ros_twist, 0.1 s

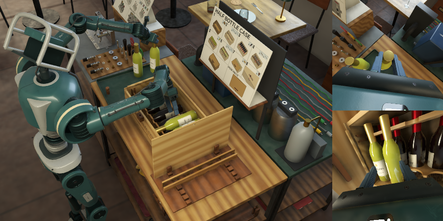R 532 -204 185, -6 -53 -84, 11 84 -54, 64. L 717 224 294, 64 27 -72, 38 -92 0, 26. Base. Camera -240 -1199 1483, 41 56 -72, 81 -59 0

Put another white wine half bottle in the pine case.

right_twist: {linear: {x: -0.003, y: 0.077, z: 0.219}, angular: {x: 0.54, y: 0.01, z: -0.55}}
right_gripper: {position: 0.081}
left_twist: {linear: {x: -0.031, y: -0.019, z: 0.257}, angular: {x: -0.14, y: -0.11, z: 0.04}}
left_gripper: {position: 0.016}
cmd_vel: {linear: {x: 0.000, y: 0.000}, angular: {z: 0.00}}
